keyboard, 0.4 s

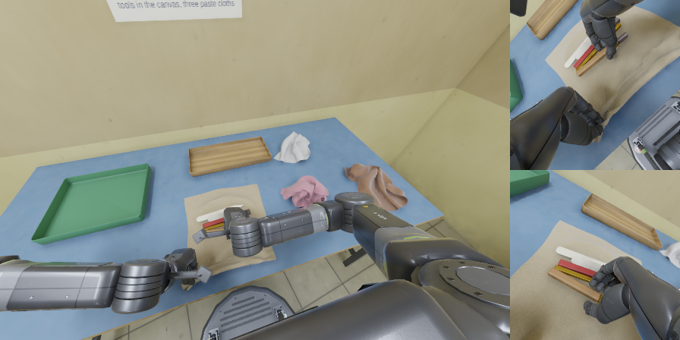R -87 580 249, -20 98 -3, -16 0 99, 26, tips 15 26 124, 21 67 126, 4 67 125, -13 68 122, -28 69 110. L -172 575 105, 8 96 -28, 6 -28 -96, 0, tips 14 -39 125, 22 -50 126, 4 -46 125, -13 -47 122, -28 -49 109. Base. Camera 600, 1 74 67, 100 -1 0

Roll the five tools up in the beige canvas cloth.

R> a1 f2 s1
